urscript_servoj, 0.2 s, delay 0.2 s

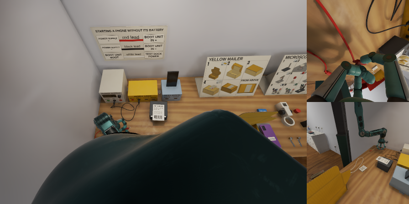R joints 1 1 100 7 -99 110, 363 -66 62, -18 -51 -84, -28 -79 54, 22, tips 0 28 104, 13 8 136, -12 7 138. Torso joints 745. Base. Head -42 62. Camera 78 -43 861, 35 -31 -88, -67 -74 0
servoj([0.0132, 0.0147, 1.7483, 0.1215, -1.7197, 1.9136])
rq_move(217)
set_thumb([0.000, 0.028, 0.104])
set_index([0.013, 0.008, 0.136])
set_middle([-0.012, 0.007, 0.138])
set_torso([0.745])
set_base([0.000, 0.000, 0.0000])
set_head([-0.7316, 1.0809])

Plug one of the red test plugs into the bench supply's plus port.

servoj([0.0541, 0.0800, 1.7019, 0.1302, -1.7809, 1.5822])
rq_move(242)
set_thumb([0.000, 0.028, 0.103])
set_index([0.004, 0.003, 0.130])
set_middle([-0.002, 0.002, 0.130])
set_base([0.000, 0.000, -0.0002])
set_head([-0.7290, 1.0807])
